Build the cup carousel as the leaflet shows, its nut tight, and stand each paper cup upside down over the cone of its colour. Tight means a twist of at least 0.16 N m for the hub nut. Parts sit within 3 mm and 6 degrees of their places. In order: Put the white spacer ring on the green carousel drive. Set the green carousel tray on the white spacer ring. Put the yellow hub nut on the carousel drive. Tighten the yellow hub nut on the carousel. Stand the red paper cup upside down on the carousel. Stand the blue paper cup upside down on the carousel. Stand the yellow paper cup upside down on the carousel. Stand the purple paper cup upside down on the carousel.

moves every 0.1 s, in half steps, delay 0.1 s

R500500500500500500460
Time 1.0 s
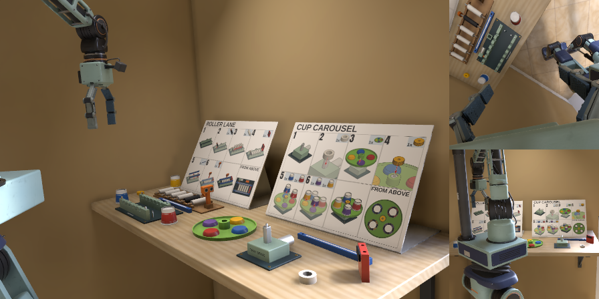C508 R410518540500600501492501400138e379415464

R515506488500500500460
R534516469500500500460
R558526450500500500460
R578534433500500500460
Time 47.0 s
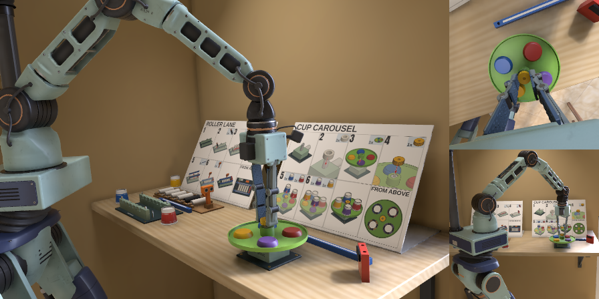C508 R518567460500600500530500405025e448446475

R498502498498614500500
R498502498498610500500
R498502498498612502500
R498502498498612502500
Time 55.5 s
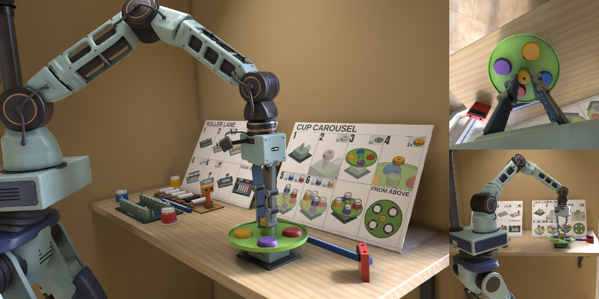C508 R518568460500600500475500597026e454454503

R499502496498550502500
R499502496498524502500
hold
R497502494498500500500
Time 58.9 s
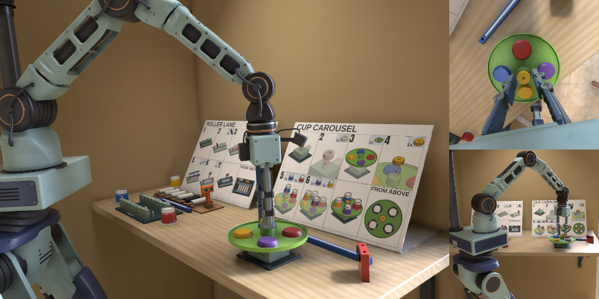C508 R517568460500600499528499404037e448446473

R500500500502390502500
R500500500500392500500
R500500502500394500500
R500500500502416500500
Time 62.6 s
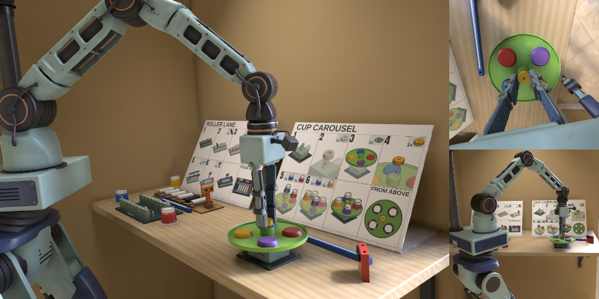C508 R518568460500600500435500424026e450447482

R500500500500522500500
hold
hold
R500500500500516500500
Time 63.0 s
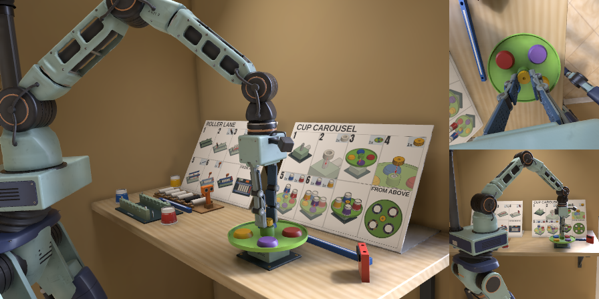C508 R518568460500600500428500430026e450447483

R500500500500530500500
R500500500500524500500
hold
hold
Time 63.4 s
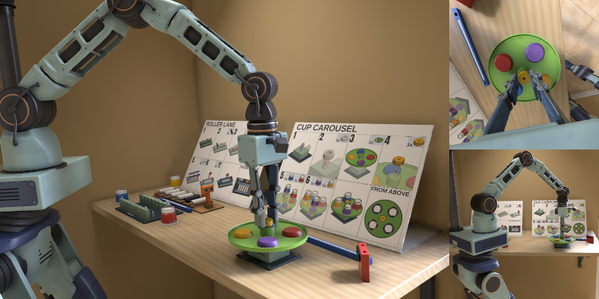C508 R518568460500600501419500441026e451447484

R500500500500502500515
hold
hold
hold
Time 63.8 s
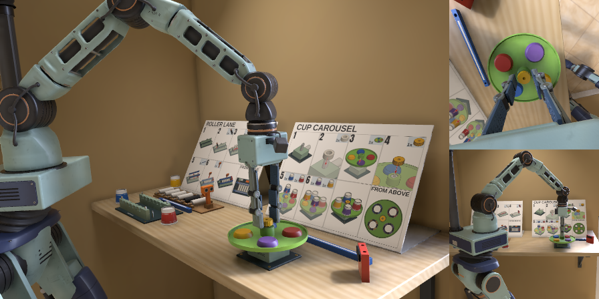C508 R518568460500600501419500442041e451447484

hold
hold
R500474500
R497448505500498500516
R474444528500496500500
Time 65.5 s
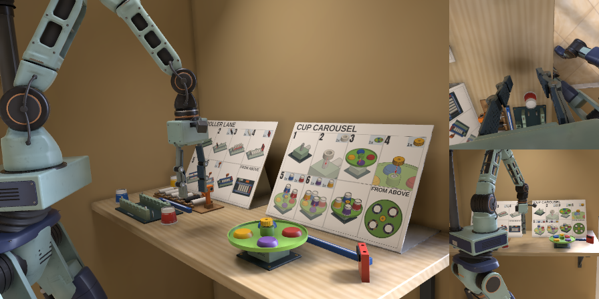C508 R470561514501600500431500428057e417421506

R424514583500492502500
R431518574500492502500
R444520562502492502500
R460520546502494502500
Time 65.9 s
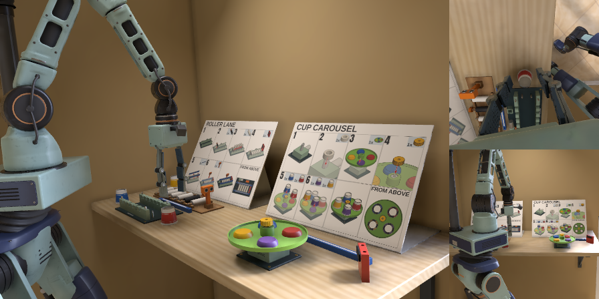C508 R456565530500600500436500423057e413421513

R474514528
R486508514500498500500
hold
hold
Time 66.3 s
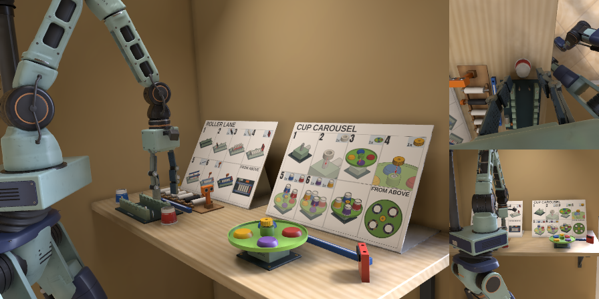C508 R452567534500600499437500422057e412421516

hold
R502520502
R505540503502500500500
R505548503
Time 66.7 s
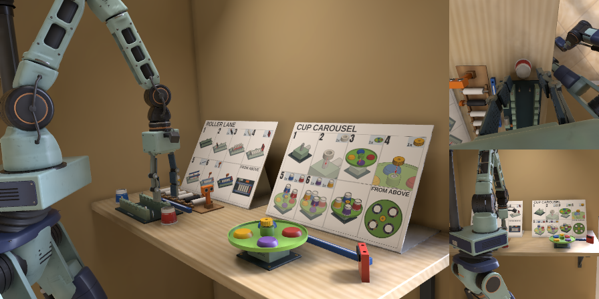C508 R452572535500600500437500422057e416424518

R502546500
R500540500
R500532500
R500518500
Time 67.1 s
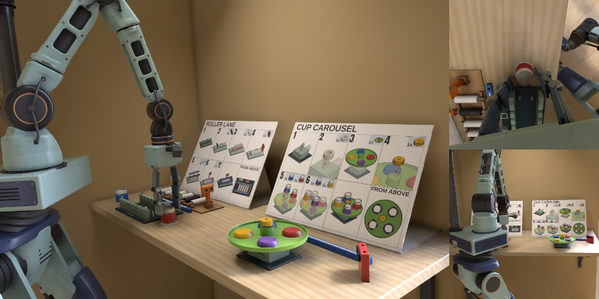C508 R453581535500600500437500422057e423429521

hold
hold
R500500500500502500482
R500500500
hold
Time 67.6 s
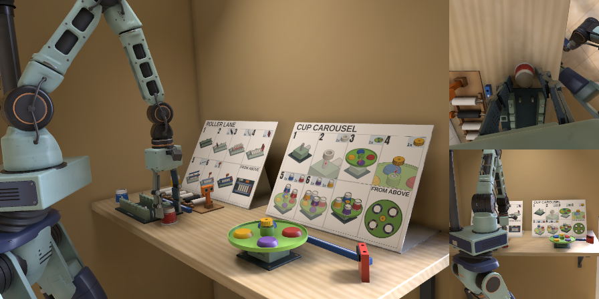C508 R453581535500600500436500423051e424430522

hold
hold
hold
hold
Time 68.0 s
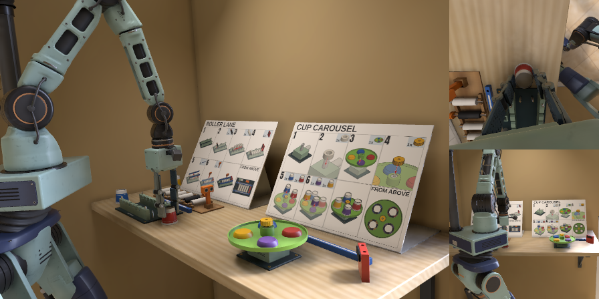C508 R453581535500600500436500423040e424430522

hold
R500472500
R504442499
R518418485502496500500
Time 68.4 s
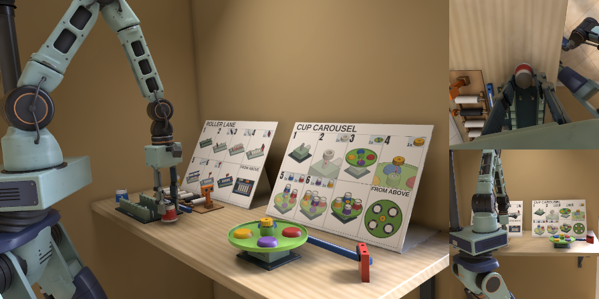C508 R453575535500600500436501423040e419426519

R536410469500492500500
R554420448500490502500
R568434436500486502500
R579454427500484500500
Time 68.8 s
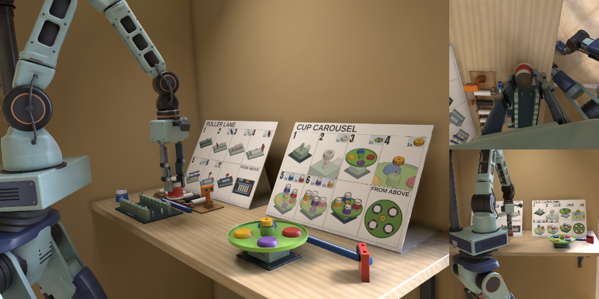C508 R464557525500600501443501418040e411419507

R586468420498484500500
R588484417498486500500
R586496420500486500500
R586500420500486498500
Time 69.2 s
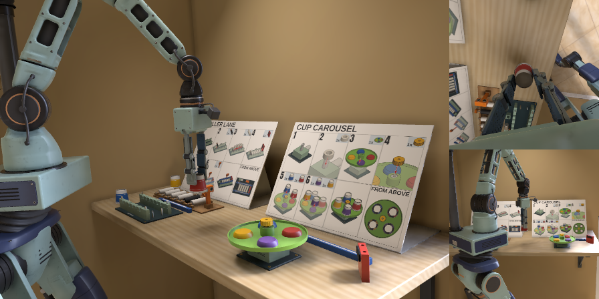C508 R482553506499600501453501412040e420422501

R588502417500486498500
R588502417498486498500
R588502417498486498500
R586500418500486498500
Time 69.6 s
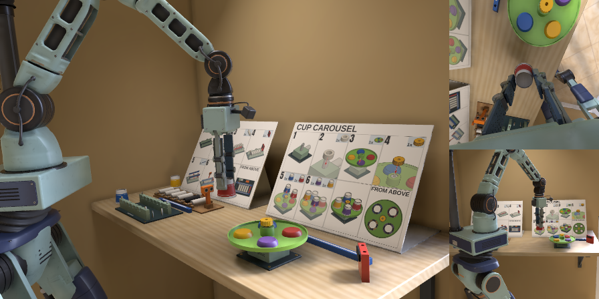C508 R501553488499600501463500407040e433429494

R588502417500486498500
R586506420500486498500
R586512420500486498500
R575520427500488498500
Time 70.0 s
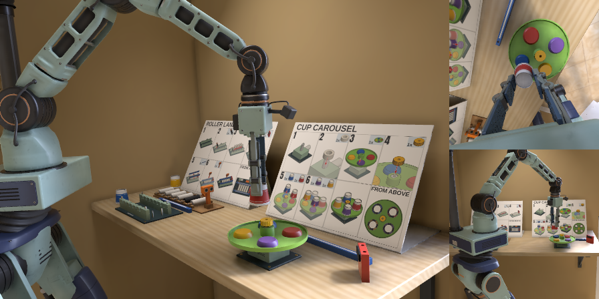C508 R520554469499600501473501404040e446441485

R564524439500490498500
R548522455500492498500
R531520474500494498500
R515510488
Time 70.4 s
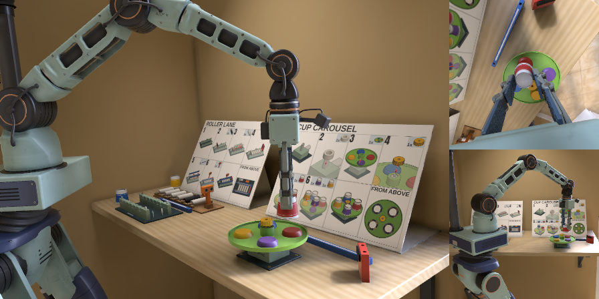C508 R531559459499600501480501402040e454453478

R504502497498498498500
hold
R500500502500500498500
hold
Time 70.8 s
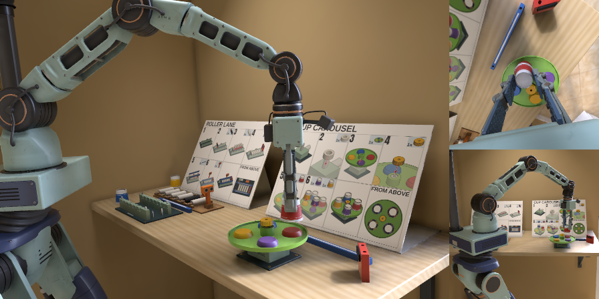C508 R531559459500600500480500402040e454453478

hold
R498516498
R498532498
R498536498
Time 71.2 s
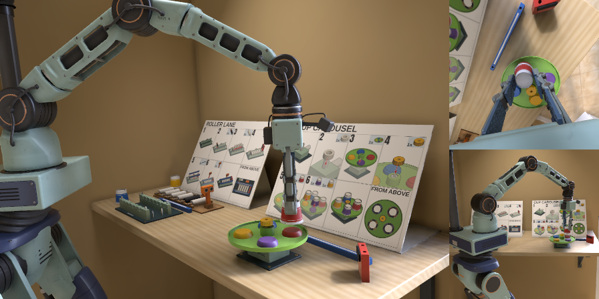C508 R531562458500600501480501402040e455454478

R500530498498500500500
R500524500
R500518500500500500515
R500508500
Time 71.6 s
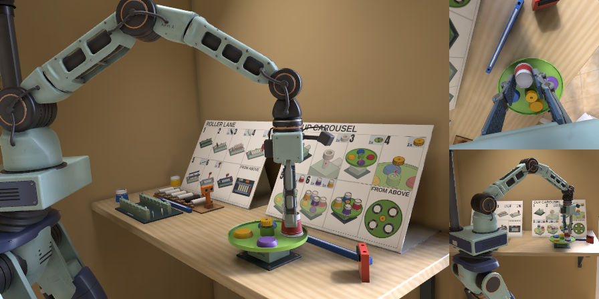C508 R531568458500600500480500402040e456457478

hold
hold
R500500500
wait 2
R500472500
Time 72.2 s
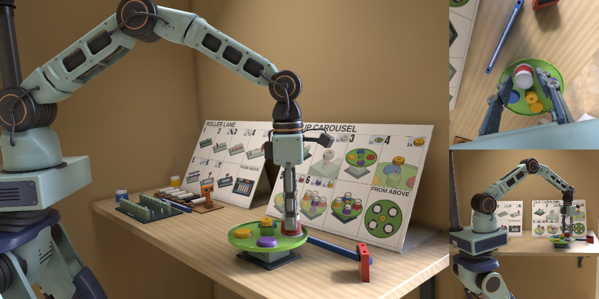C508 R531568458500600500480500402055e456457478

R497444505500500500503
R474438528500494500500
R447456558500488500500
R430476580500486500500
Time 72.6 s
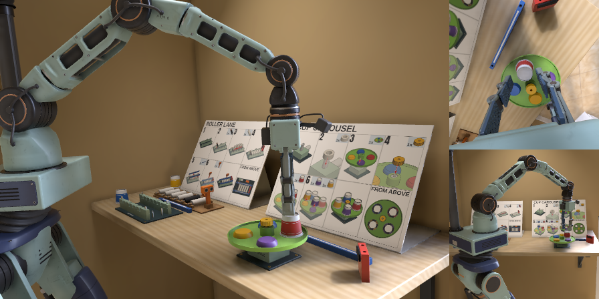C508 R527558462500600500483500401055e449446481

R421494587500484502500
R419504588500482502500
R417504590500482502500
R419502590500484502500
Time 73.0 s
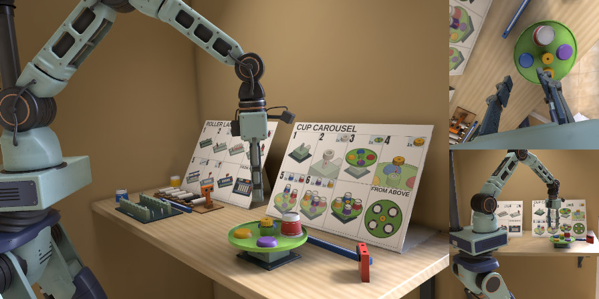C508 R510557482501600500496500400058e438434490

R421502587500484502500
R417504590500482502500
R417504590500482502500
R421504585500484502500
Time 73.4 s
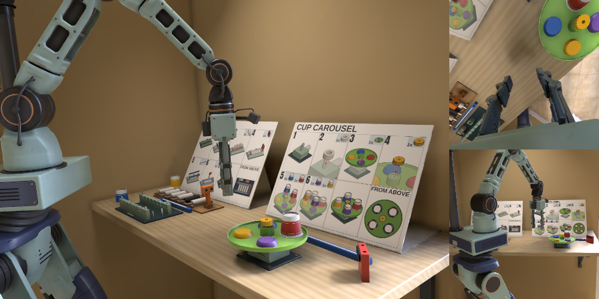C508 R492558502500600500509500400058e428426497

R421504585500484502500
R419504588500484502500
R419504588500484502500
R419504590500482502500
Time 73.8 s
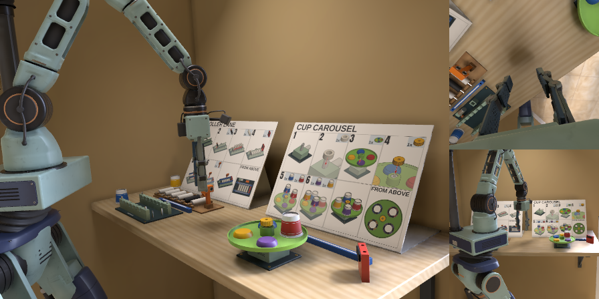C508 R475559521500600499521499402058e420422504

R421502587502482500500
R419504588502484502500
R419504590500484502500
R421504587500482502500
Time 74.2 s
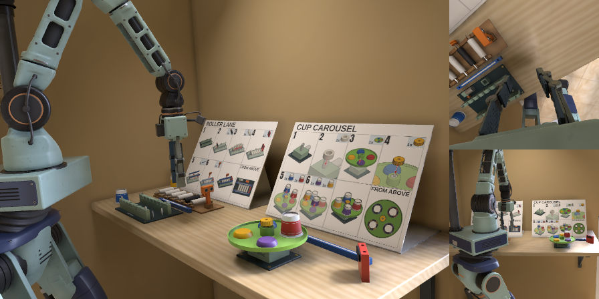C508 R457560541500600500534500406058e413420512

R421504587502482500500
R419504588502484500500
R419506588500484502500
R421506587500482502500
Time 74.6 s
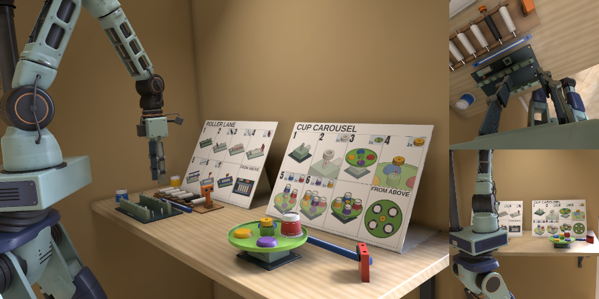C508 R440560561501600500546499411058e408421520

R421504587502482502500
R421504587502484502500
R421506587500484500500
R419508590500484500500
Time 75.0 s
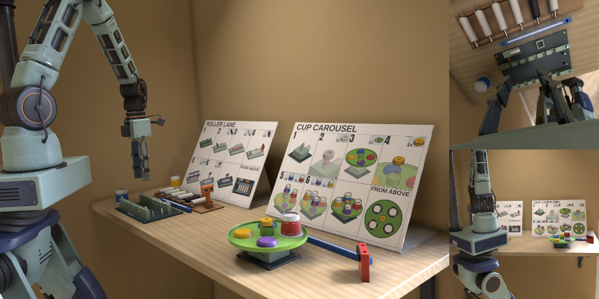C508 R422562581500600500557500418058e403424531

R421510585502486502500
R428516580502486502500
R440520567502486500500
R456518548502488500500
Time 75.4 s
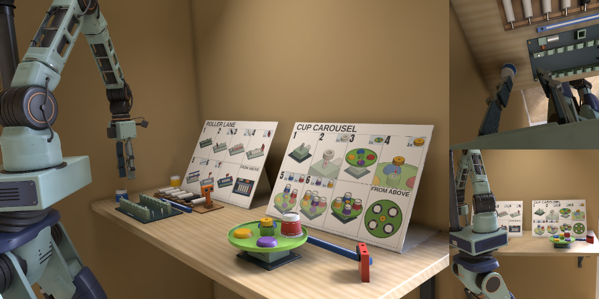C508 R406564599500600499566499425058e399430543

R470514532502492502500
R486508516502496502500
R497504505
hold
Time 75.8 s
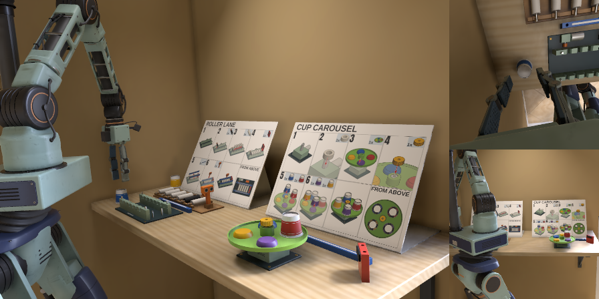C508 R401567605500600500570500428058e398433546

hold
R500520500
R500540498
R500548498
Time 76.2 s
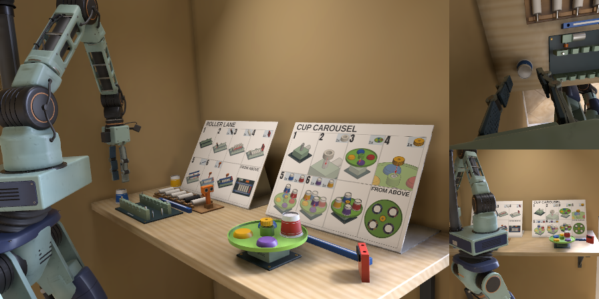C508 R401570605500600500570500428058e399435548

R498546498
R500540500
R500532500
R500518500
